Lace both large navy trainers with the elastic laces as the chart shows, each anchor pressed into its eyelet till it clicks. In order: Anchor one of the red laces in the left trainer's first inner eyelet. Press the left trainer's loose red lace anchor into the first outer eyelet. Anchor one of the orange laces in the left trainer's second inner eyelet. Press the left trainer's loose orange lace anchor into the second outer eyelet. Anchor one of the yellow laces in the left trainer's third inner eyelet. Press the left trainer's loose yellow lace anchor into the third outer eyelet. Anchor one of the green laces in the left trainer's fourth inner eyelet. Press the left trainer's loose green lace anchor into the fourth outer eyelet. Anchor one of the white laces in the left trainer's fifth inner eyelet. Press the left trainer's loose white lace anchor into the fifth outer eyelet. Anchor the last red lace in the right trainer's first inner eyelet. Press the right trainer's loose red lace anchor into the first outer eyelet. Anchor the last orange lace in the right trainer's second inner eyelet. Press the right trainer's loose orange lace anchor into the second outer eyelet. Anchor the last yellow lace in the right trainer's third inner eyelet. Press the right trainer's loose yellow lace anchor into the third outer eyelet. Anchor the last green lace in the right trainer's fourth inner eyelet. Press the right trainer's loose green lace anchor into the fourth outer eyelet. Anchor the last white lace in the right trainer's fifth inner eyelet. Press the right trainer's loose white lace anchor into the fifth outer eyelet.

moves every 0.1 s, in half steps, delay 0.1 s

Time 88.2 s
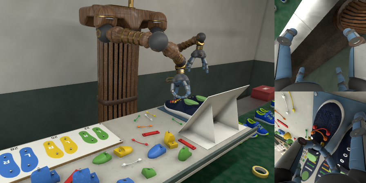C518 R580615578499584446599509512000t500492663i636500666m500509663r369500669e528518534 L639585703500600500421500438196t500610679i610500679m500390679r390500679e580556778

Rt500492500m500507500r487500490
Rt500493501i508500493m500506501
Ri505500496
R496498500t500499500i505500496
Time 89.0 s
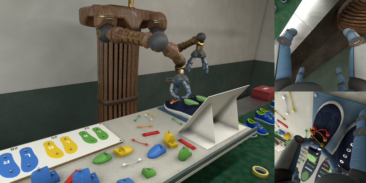C518 R579615578499584446599509512013t500483663i645500659m500516663r355500658e528518534 L639585703500600500421500438196t500610679i610500679m500390679r390500679e580556778

R498478513498498501500
R496474516501490506500
R492472514506474510500
R488478503510458517500e482470478
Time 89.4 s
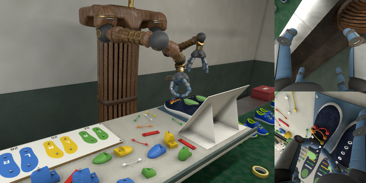C518 R580611580499585447598511515013t500483663i644500659m500516663r355500658e528516535 L639585703500600500421500438196t500610679i610500679m500390679r390500679e580556778

R483484491516442523500e468462466
R479490485520432525500 Le503502498
R480492482521430527500
R480492482521430527500e443478452
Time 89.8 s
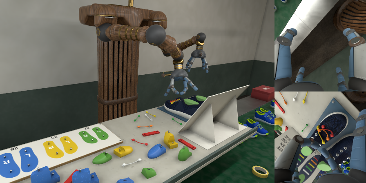C518 R577608580505590457581521555013t500483663i644500659m500516663r355500658e521508527 L639585703500600500421500438196t500610679i610500679m500390679r390500679e580555778

R484488484522430524500e443474455
R482490485520428521500e441482456
R481490484518426515500e436486457
R478492483517426509500e432490457
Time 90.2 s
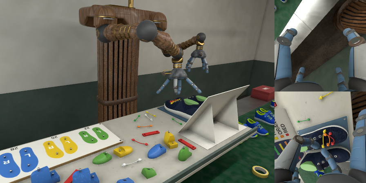C518 R574607577506597475536522591013t500483663i644500660m500516663r355500658e508504517 L639585703500600500421500438196t500610679i610500679m500390679r390500679e580556778

R480492482516426504500e428494457
R480492482518426503500e432490464
R482492483518428503500e439482472
R485496483515432502500e449492477
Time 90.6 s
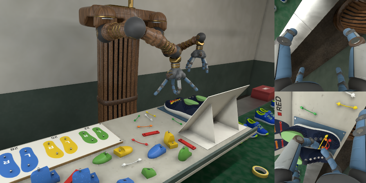C518 R570605574511599490486512598013t500483663i644500660m500516663r355500658e493501508 L639585703500600500421500438196t500610679i610500679m500390679r390500679e580556778

R485504486514440501500e455510480
R486512488512452500500e465520484
R487528489507472500500e483528491
R489536493503488501500e495528496
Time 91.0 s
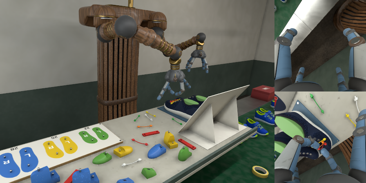C518 R567606571510599507438500579013t500483663i644500660m500516663r355500658e483501504 L639585703500600500421500438196t500610679i610500679m500390679r390500679e580556778

R492530498502496499500e499524498
R495516499e499512498
R495506499e503502501
R496502500e507502503
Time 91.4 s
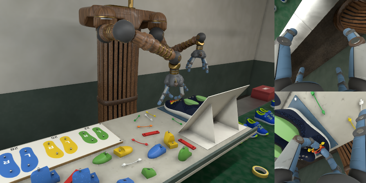C518 R566612570509599510434499575013t500483663i644500660m500516663r355500658e482505503 L639585703500600500421500438196t500610679i610500679m500390679r390500679e580556778

Re503504501
hold
hold
R496502500505504501500
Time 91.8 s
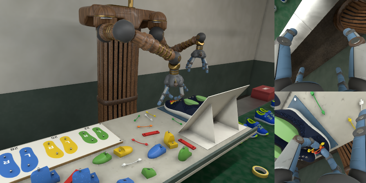C518 R566613570509599510434499575013t500483663i644500660m500516663r355500658e482505503 L639585703500600500421500438196t500610679i610500679m500390679r390500679e580556778

R497506502511508503500
R494508501515510505500
R494508501518512506500
R494508501518512503500
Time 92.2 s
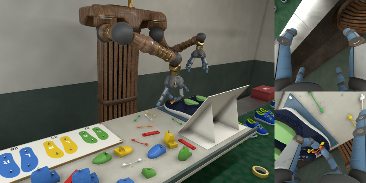C518 R566614570508599515437494577013t500483663i644500660m500516663r355500658e480509502 L639585703500600500421500438196t500610679i610500679m500390679r390500679e580556778

R494510501518512503500
R494510501518512506500
R494508501518512506500
R495510503516512504500
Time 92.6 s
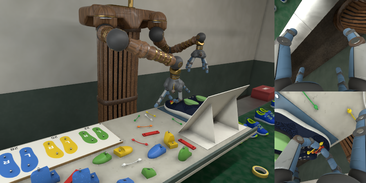C518 R565616571506596529446479581013t500483663i644500660m500516663r355500658e474517501 L639585703500600500421500438196t500610679i610500679m500390679r390500679e580556778

R495510503516512504500
R495510503514510503500e485526498
R497510502510506501500e493518500
R496510505505502501500
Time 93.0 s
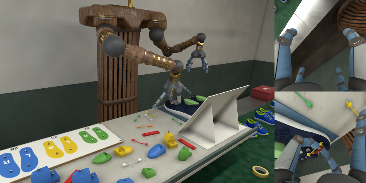C518 R564618572506592538453469583013t500483663i644500660m500516663r355500658e470523500 L639585703500600500421500438196t500610679i610500679m500390679r390500679e580556778

R498510504
R498510504
R498508504
R496506505
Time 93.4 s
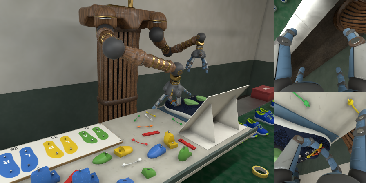C518 R564621573505591541455465582013t500483663i644500660m500516663r355500658e470526500 L639585703500600500421500438196t500610679i610500679m500390679r390500679e580556778

R498504504
Rt500500501
hold
hold
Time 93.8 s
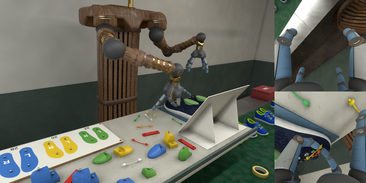C518 R564622573506591541455465582012t500484662i644500660m500516663r355500658e470526500 L639585703500600500421500438196t500610679i610500679m500390679r390500679e580556778

R497500502
R496498500
R496496500
R495496499t500499501
hold
R496500500
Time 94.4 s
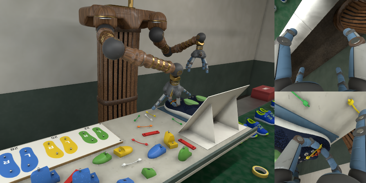C518 R564621573505591541455465582013t500483663i644500660m500516663r355500658e470526500 L639585703500600500421500438196t500610679i610500679m500390679r390500679e580556778

R497502502
hold
R498500501
hold
Rt500500499
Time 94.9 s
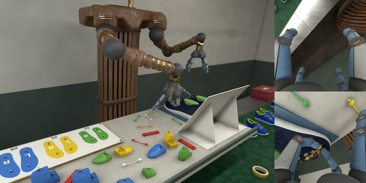C518 R564622573505591541455465582013t500483663i644500660m500516663r355500658e470526500 L639585703500600500421500438196t500610679i610500679m500390679r390500679e580556778

Rt500505500i502500498m500496500
Rm500494500
Rt500505500
Rt500505499m500494499
Rt500501499m500498498
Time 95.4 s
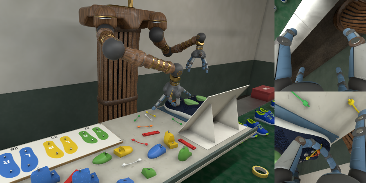C518 R564622573505591541455465582005t500488663i643500660m500512664r355500658e470527500 L639585703500600500421500438196t500610679i610500679m500390679r390500679e580556778

Rt500503497i501500499m500494495r502500502
Rt500504495i497500502m500491492r508500506
Rt500506495i493500505m500490492
Ri492500506m500491493r508500506
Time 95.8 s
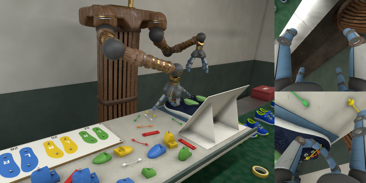C518 R564622573505591541455465582005t500488663i639500664m500512664r359500662e470527500 L639585703500600500421500438196t500610679i610500679m500390679r390500679e580556778

Ri495500503r508500506
Ri498500501r508500505
Rr508500505
R496496500i503500498r508500505
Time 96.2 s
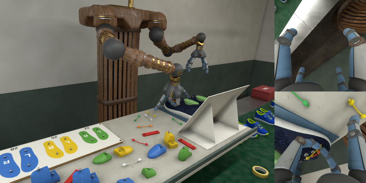C518 R564622573505591541455465582005t500488663i626500673m500512664r369500669e470527500 L639585703500600500421500438196t500610679i610500679m500390679r390500679e580556778

R496494500t500506496r508500505
R494488501499500491500r509500505
R494484501497498483500m500492494r509500504
R493482500496494477500i503500498r507500503
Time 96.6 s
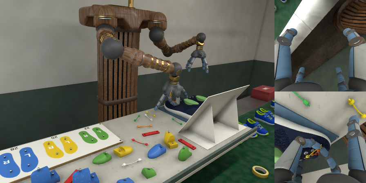C518 R563620573509591541453468582005t500488664i626500673m500512664r379500674e468526500 L639585703500600500421500438196t500610679i610500679m500390679r390500679e580556778

R493482500496492470500e453494491
R493482500495492468500e445498491
R493484500494492466500e446510495
R498488501492494467500
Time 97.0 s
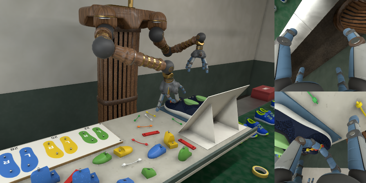C518 R563617573526589538443483580005t500488664i626500673m500512664r384500677e458525498 L639585703500600500421500438196t500610679i610500679m500390679r390500679e580556778

R503492501490494468500
R504494502490494468500
R505494501488494468500
R504496500488496468500
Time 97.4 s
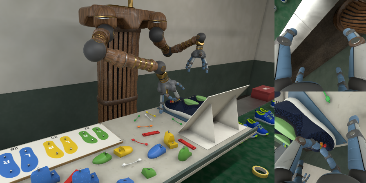C518 R565615573545583533437503578005t500488664i626500673m500512664r384500677e448529498 L639585703500600500421500438196t500610679i610500679m500390679r390500679e580556778

R504498500489496469500
R504498500489496469500
R506498499490496471500
R504500500493496481500
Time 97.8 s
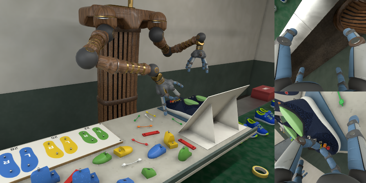C518 R568614573562573528437524574005t500488664i626500673m500512664r384500677e438539500 L639585703500600500421500438196t500610679i610500679m500390679r390500679e580556778

R504502500497498490500
hold
hold
hold
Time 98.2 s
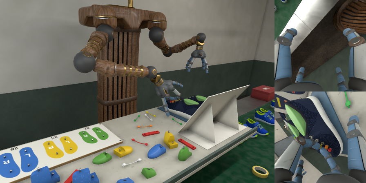C518 R569614572566570527438530572005t500488664i626500673m500512664r384500677e434545501 L639585703500600500421500438196t500610679i610500679m500390679r390500679e580556778

hold
R497500502
R499502503t500505495m500493495
R498502501499500498500t500505496i504500497m500494496r499500500
R497502499t500504496i505500497r498500499
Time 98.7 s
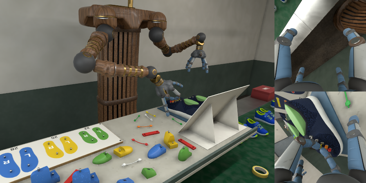C518 R569615573566570527438530572005t500488664i626500673m500512664r384500677e434545502 L639585703500600500421500438196t500610679i610500679m500390679r390500679e580556778

R497502499t500504497i506500496r496500498
R497504499m500494496r496500498
Ri505500496r495500498
R497502499i505500497r496500498
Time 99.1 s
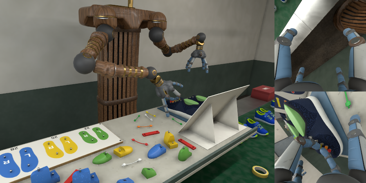C518 R569616573567570527438531572005t500488663i628500671m500512664r381500675e434546502 L639585703500600500421500438196t500610679i610500679m500390679r390500679e580556778

R497502499r497500498
R497502499i506500496m500495496r498500499
R495502499r498500499
R493500497r498500499
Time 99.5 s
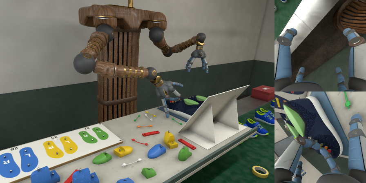C518 R569616573567570527438531572005t500488663i630500670m500512664r377500673e434546502 L639585703500600500421500438196t500610679i610500679m500390679r390500679e580556778

R493500497
R493500497
R493502497
hold
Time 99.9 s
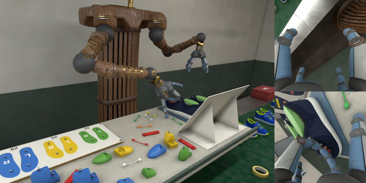C518 R569616572566570527438531572005t500488663i633500668m500512664r375500672e433546502 L639585703500600500421500438196t500610679i610500679m500390679r390500679e580556778

R496502498
hold
hold
hold
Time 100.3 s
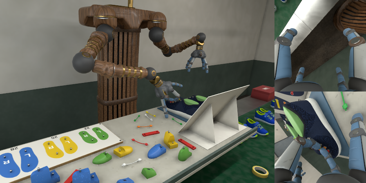C518 R568616571566570527438531572005t500488663i632500669m500512664r375500672e433545502 L639585703500600500421500438196t500610679i610500679m500390679r390500679e580556778

Rt500506496i504500497m501489492r497500499
Rt500510492i503500498m501482486r499500499
Rt500514489i500500499m501478481r503500502
Rt500514488i498501501r506500503
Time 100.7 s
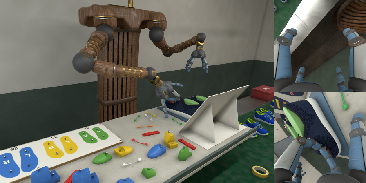C518 R568616571566570527438531572005t500488663i633499668m500512664r373500671e433545502 L639585703500600500421500438196t500610679i610500679m500390679r390500679e580556778

R500504500i497501502m501477480r508500504
R500506500i492501505r507500503
R502508499
R503510501503500498500
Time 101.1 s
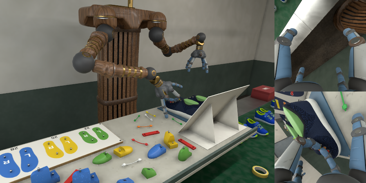C518 R568617571566570526438531572005t500488663i632500669m500512664r380500675e433545502 L639585703500600500421500438196t500610679i610500679m500390679r390500679e580556778

R503512501i493501504r502500501
R505514501
R505514501
R498498501502500499500i494501503m501477481
